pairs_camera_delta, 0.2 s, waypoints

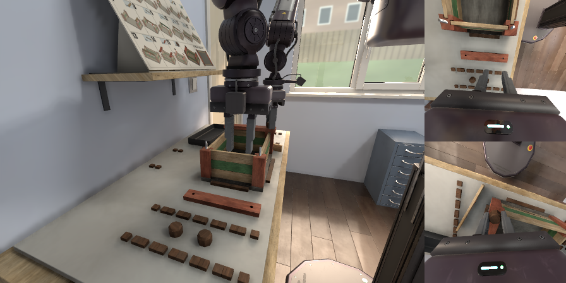R 207 -62 701, 3 94 34, 2 34 -94, 26. L 57 9 413, 2 94 35, 93 11 -36, 30. Camera 323, -3 -94 -34

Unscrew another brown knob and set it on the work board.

R: position x=-1 y=+0 z=+0 rotation rx=+0.0 ry=+0.1 rz=+0.0 grip=+12 | L: position x=+0 y=+1 z=+0 rotation rx=-0.1 ry=-0.3 rz=+0.0
